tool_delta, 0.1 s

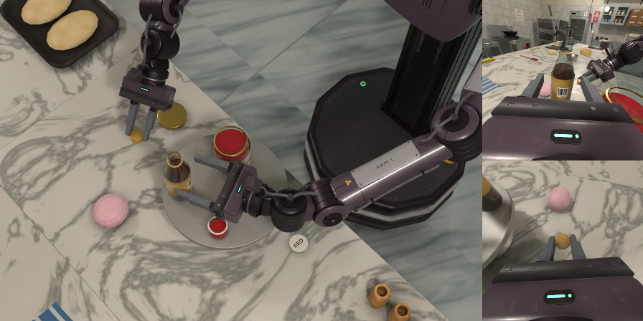R -240 1504 802, -28 67 -69, -93 0 37, 29. L -107 1388 639, -92 9 39, 39 -1 92, 74. Camera 1579, -1 90 44, 100 1 0

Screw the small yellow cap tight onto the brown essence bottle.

R544486473505500495471 L497499523501500500500
